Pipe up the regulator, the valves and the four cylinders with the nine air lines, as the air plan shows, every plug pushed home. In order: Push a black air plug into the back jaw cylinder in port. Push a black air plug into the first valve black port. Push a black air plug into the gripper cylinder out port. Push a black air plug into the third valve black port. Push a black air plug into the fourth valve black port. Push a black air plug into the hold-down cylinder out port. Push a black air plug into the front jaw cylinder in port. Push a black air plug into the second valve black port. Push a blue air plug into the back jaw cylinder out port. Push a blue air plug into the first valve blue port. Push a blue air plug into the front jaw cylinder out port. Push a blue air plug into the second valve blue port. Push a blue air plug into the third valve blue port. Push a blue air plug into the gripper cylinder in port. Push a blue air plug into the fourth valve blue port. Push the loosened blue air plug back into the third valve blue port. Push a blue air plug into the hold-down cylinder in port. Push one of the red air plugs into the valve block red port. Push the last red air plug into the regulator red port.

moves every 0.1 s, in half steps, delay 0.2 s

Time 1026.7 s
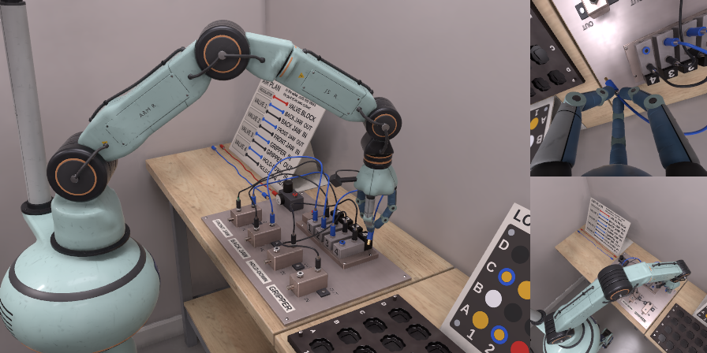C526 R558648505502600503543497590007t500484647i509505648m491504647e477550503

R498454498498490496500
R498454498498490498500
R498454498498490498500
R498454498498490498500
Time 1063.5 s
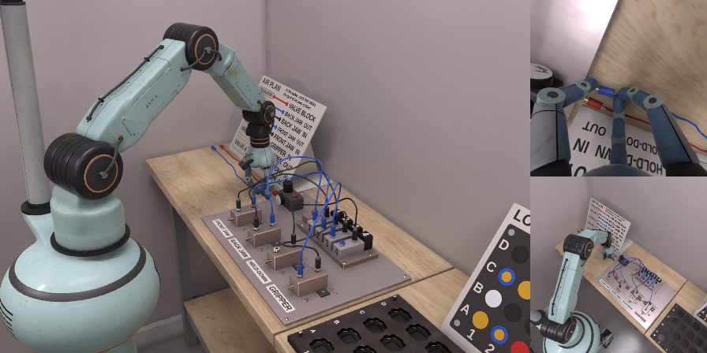C526 R496683611500600498457502590022t500457647i508504647m494504645e456562561

Ri501503499m495503500
Ri506505500m493504500
Ri507503500m493504500
Ri507502501m494503500
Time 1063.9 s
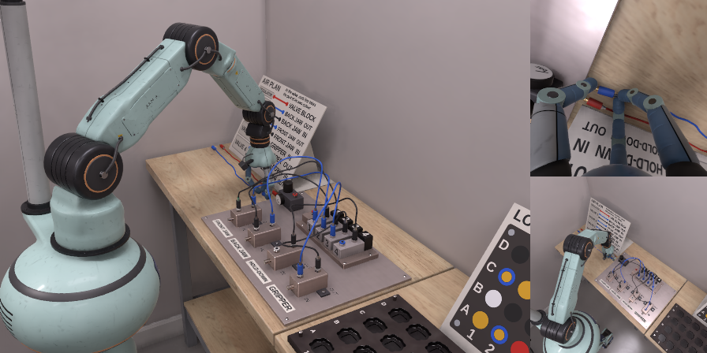C526 R496683611500600498457502590025t500457647i507506646m491505645e456562561

Ri503500501m498501501
Rm500500501
hold
hold
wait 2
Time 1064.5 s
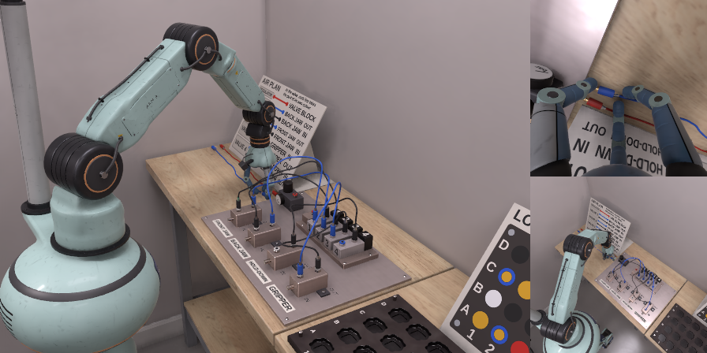C526 R496683611500600498457502590033t500457647i513507647m487508646e456562561

R502496500
R502490500
R500488500502496500500
R500488500502492502500
R500492500502488502500
R500496500504484502500
